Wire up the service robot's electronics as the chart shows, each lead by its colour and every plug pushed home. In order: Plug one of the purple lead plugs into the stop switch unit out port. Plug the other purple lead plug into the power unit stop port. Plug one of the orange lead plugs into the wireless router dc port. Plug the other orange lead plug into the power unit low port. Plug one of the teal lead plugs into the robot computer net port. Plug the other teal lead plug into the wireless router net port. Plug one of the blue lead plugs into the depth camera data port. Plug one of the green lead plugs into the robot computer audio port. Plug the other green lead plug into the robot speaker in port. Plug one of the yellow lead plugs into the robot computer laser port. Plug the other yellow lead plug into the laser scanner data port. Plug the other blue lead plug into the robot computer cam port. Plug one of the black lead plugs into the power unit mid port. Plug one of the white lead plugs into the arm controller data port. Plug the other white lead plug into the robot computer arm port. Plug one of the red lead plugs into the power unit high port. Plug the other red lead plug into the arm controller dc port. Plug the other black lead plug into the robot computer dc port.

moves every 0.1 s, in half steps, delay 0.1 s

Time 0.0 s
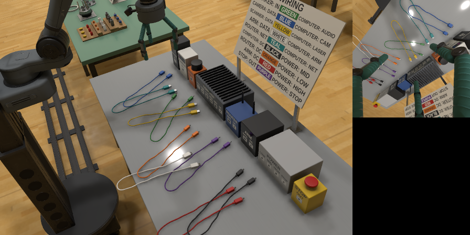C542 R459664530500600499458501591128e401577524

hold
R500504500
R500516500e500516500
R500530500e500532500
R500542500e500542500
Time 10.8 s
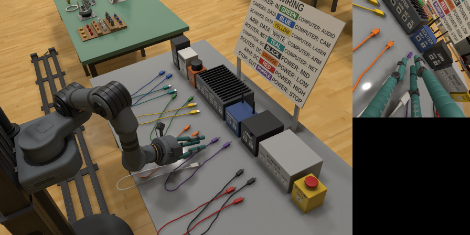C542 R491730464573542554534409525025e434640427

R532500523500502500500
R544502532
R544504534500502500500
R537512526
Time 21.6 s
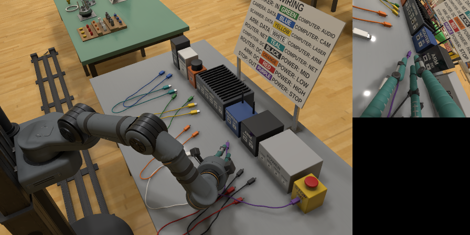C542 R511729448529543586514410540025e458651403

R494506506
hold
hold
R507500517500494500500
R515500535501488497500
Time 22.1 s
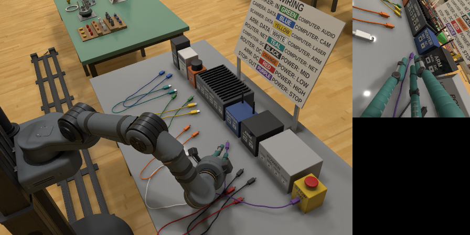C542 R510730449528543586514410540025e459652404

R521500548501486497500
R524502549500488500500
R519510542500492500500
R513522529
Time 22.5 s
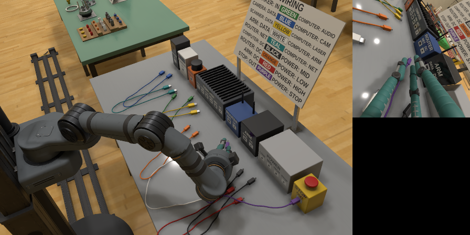C542 R514730458520542588509409541025e463656410

R509528514
R503528503
R499518498
R500506500500500500482
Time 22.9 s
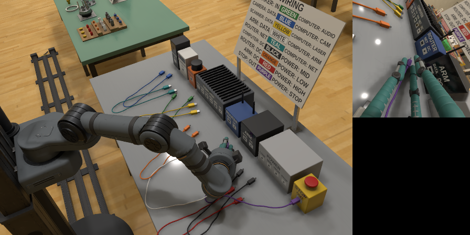C542 R516736462519542589509409541025e465661412

hold
R501502502
hold
hold
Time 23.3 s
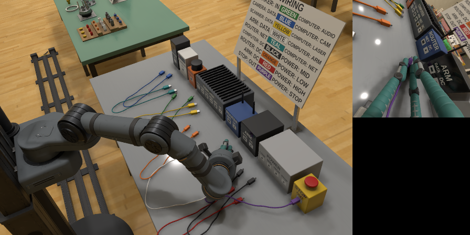C542 R516737462519542589509409541017e465662412

hold
hold
hold
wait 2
R500482500
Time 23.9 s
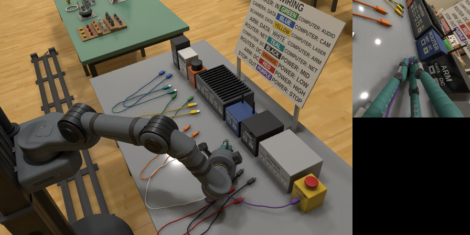C542 R516736462519542589509409541016e465662412

R500462500500502500500
R500448500500510500500
R502442499500518500500
R506450492500526500500
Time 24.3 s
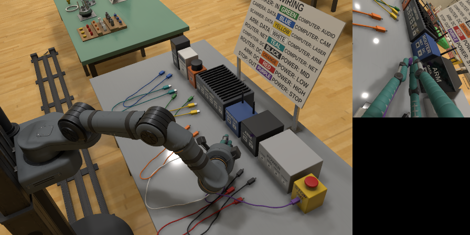C542 R516728462524542587511409541016e464654413

R510462484500530500500
R511478476500534500500e471460509
R514490471500534500500
R514498471500534500500
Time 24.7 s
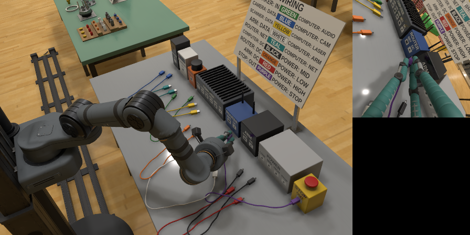C542 R518721458545542579520409537016e458641415

R515500466500536500500
R514500464500536500500
R513500467500536500500
R513502467500536500500
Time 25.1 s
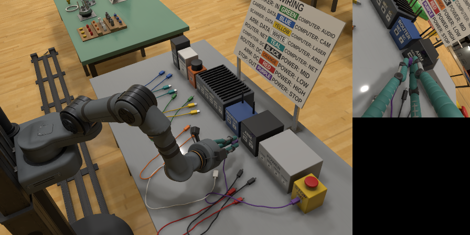C542 R521721451564542564529409530016e453637416

R514502464501536502500
R515500460500534500500
R515500455498534501500
R521500441500528500500
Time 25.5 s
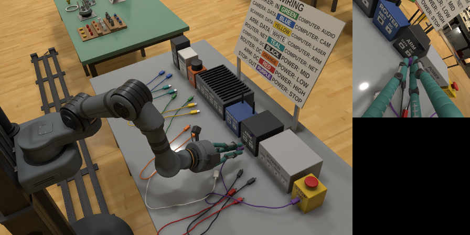C542 R524721443579542546536409521016e450634419

R525500425500518500500
R530500407500508500500
R532500402
R533500404
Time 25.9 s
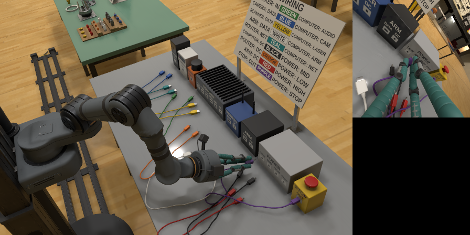C542 R530721426583542536538409517016e449635415

R532504408
R530516428
R529528447
R531532471
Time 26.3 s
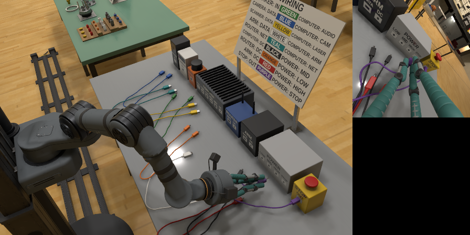C542 R537723408583542537538409517016e451641402

R532530490
R529518506
R524506511
R514500510
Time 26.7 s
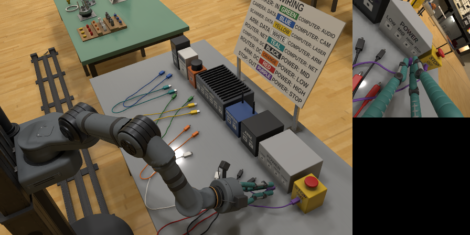C542 R544728406583542536538409517016e454649399

hold
hold
R499500498
hold
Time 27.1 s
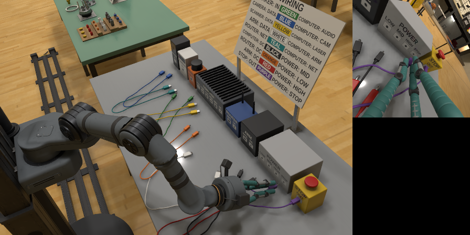C542 R545728407583542536538409517016e455649400

hold
hold
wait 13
Re496504508
R499500503 B500499500
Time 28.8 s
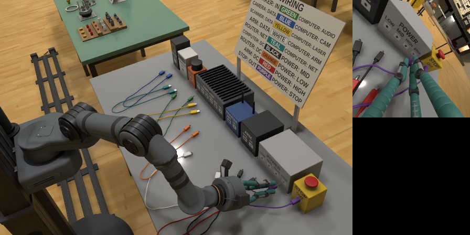C542 R545728407583542536538409517016e455649400

R497500509 B500497500
R497500509 B500495500
R495500512 B500493500
R495500512 B500493500
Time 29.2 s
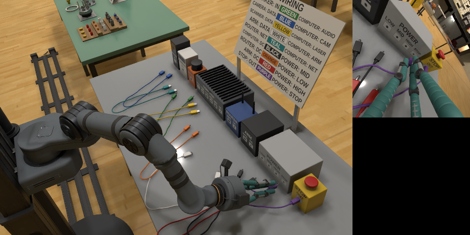C542 R545728407583542536538409517016e455650401

hold
hold
R498500501
hold
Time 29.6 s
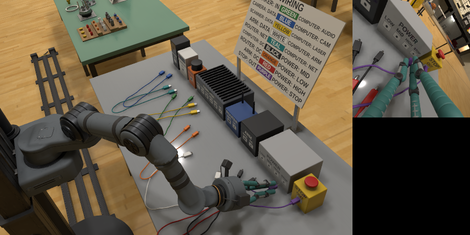C542 R545728407583542536538409517016e456649400

hold
R500500500
hold
hold
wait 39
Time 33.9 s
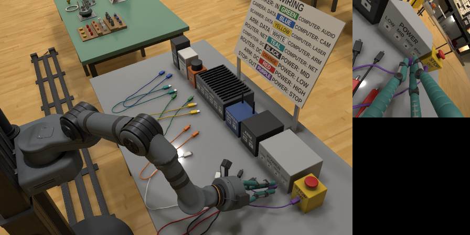C542 R545728407583542536538409517016e456649400

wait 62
R507500502
R514498504
R517498507
R517500507
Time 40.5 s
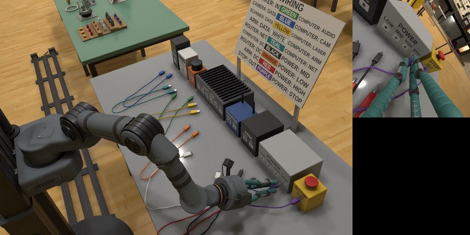C542 R547728408583542536538409517016e456649401

R517500507
R519500509
R520500510
R523500512
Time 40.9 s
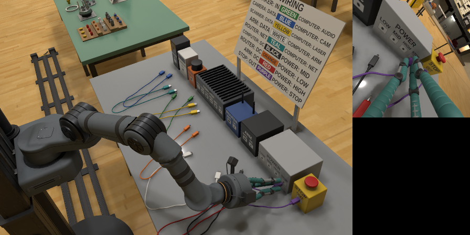C542 R550728409583542536539409517016e458650402

R524500511
R529500514
hold
R518500509
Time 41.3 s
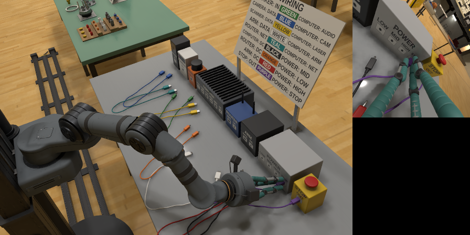C542 R552728410583543536540410517016e459651403

R508500504
R498500501
R496500499
hold
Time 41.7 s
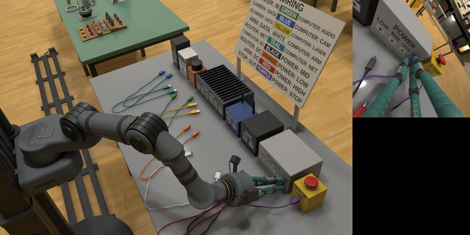C542 R552728410583542536538409517016e459651403

hold
hold
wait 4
R497498499500500500510
R497498499500500500509
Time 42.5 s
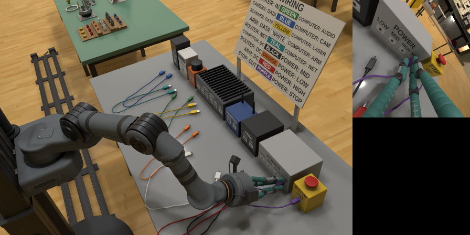C542 R552728410583542536538409517016e459651403

hold
hold
R498500501
R488488495
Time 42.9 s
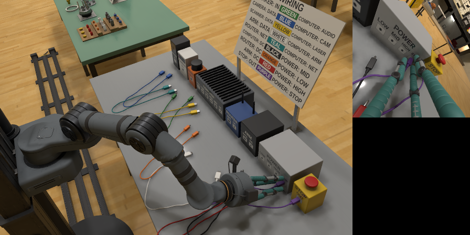C542 R551728410583542536538409517025e459651403

R479474492
R467472502
R456480520
R444492543
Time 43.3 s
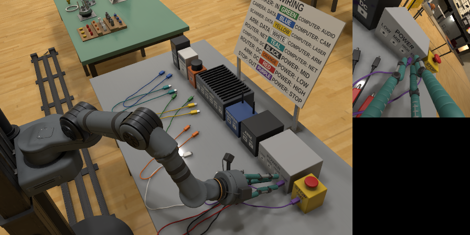C542 R545723410584542535538409517025e456646403

R434498558
R425500569501494502500
R420502573501488502500
R418502574500484500500e474484519
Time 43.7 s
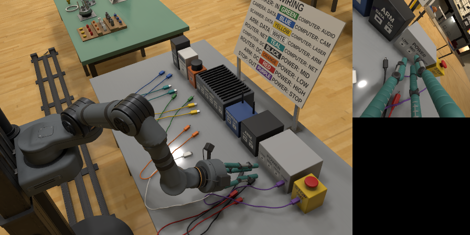C542 R530723422583542537538409518025e451638408

R418502574500482500500e478488511
R419502576501482502500e482490508
R418502574501482502500
R417502576503480501500
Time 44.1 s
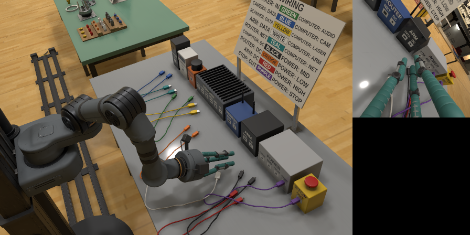C542 R513723438578542546536409522025e446634411

R417500576502478499500
R417502576500478500500
R419502576501480502500
R419506576501482502500
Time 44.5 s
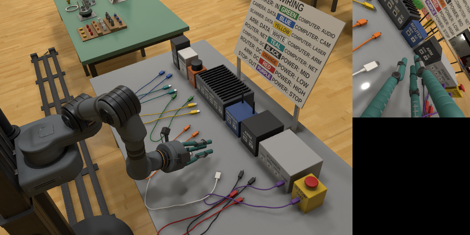C542 R495723454571542556532409527025e443633412

R420514573501484502500
R430522564503486501500
R443528553503490501500
R456528539
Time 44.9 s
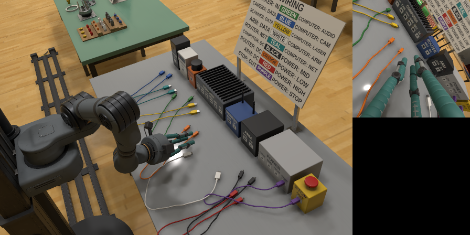C542 R479726468565542563530409529025e442637411

R469522527
R483512514
hold
R500502500498498501500
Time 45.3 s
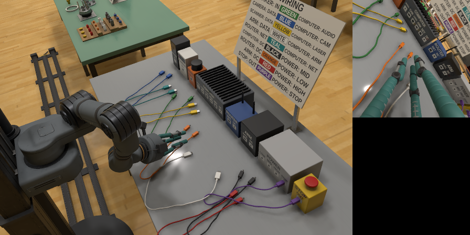C542 R473730473564542564530409529025e441644410

hold
hold
R512500513500504500500e495492537
R527500527501508502500e496488575
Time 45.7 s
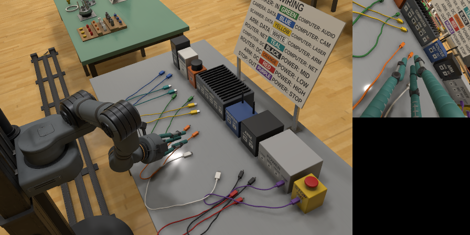C542 R474730473564542564530409530025e441644410

R538500541500510500500e502486594
R542502541500510500500e501490596
R535512533
R524520522e505518542
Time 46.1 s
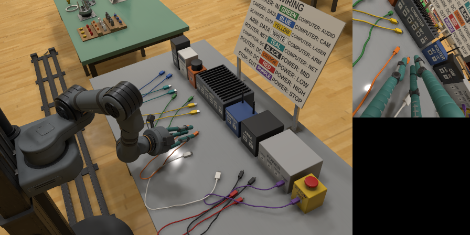C542 R482731481567543561532410528025e441641428

R512528511
R503528503
R500518500500502500500
R500506500500502500482
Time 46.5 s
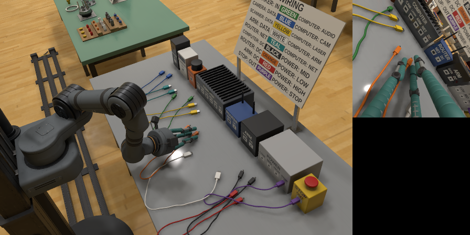C542 R484736483568542560532409528025e443646433

R501504502
hold
hold
R501500502
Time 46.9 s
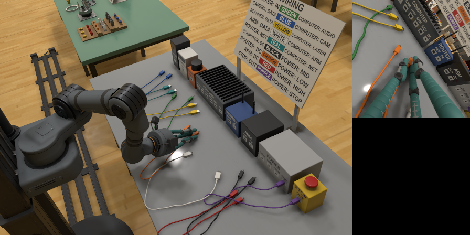C542 R484736483568542560532409527017e443647433

hold
hold
hold
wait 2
R506484498
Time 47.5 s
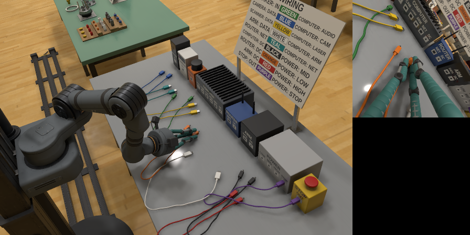C542 R484736483568542560532409527016e443647434

R513466496500502500500
R527454492500508500500
R540454487499516498500
R552464486499522498500
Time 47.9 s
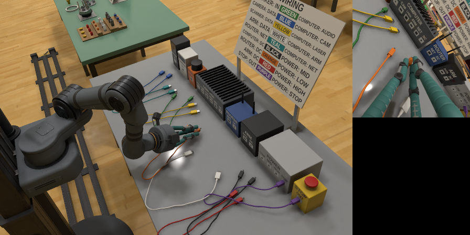C542 R487730482570543558533410527016e442640436

R563480480499526498500
R568496477499526498500
R568508477500524500500
R559516481500518500500
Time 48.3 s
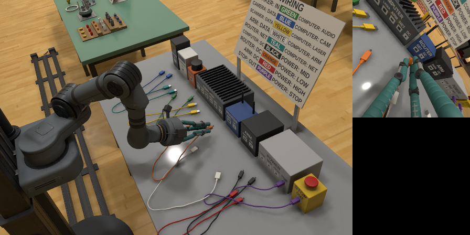C542 R500725478579542545537409521016e441635445

R545518490497510499500
R535512497497506499500
R525504505
R513502507
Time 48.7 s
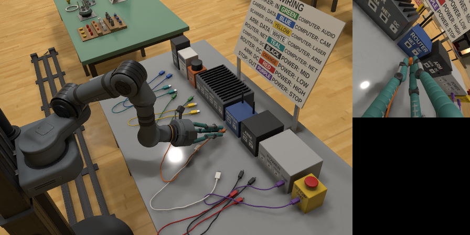C542 R511728476582542538538409518016e444638450

hold
R500500500
hold
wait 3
R509498501502502499500
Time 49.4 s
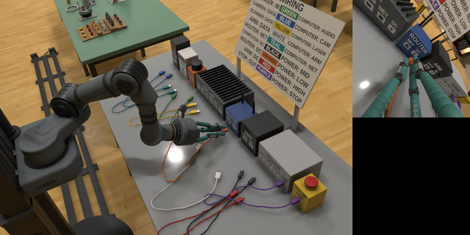C542 R512728477582543537538409518016e445638451

R518498503
R521498506
R519500507
R517500507
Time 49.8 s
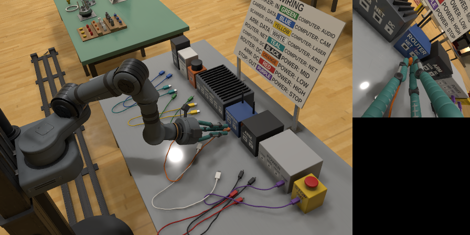C542 R515728477583542537538409517016e446639453

R517500507
R518500509
R519500509
R524500511
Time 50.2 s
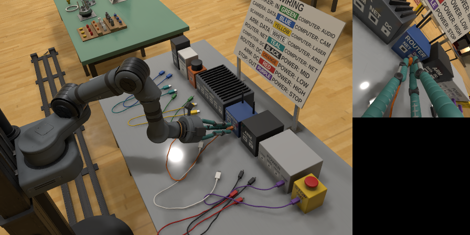C542 R518728479583542537539409517016e447639454

R529500512
R524500511
R517500507
R508500504
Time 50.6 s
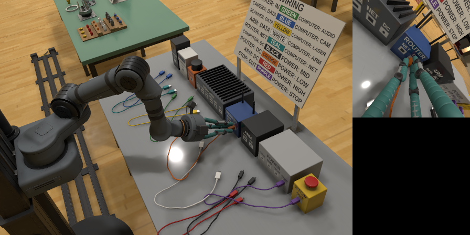C542 R520728480582544537540410518016e447639456

R497500499
R495500497
hold
hold
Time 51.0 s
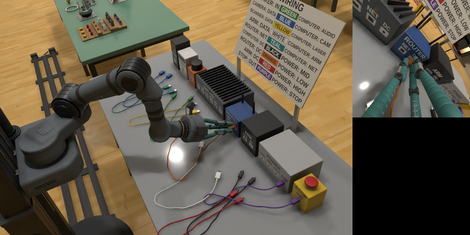C542 R520728480583542537538409517016e447639455

hold
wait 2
R500500500
hold
hold
